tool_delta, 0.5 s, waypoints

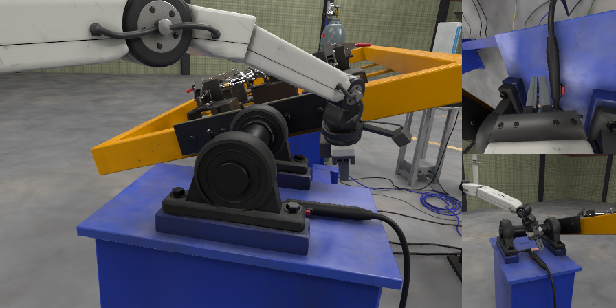R 231 245 659, 26 90 36, -19 41 -89, 2. Camera 343, 1 31 95, 100 -4 0

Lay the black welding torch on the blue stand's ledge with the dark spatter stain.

R471527526484504493533
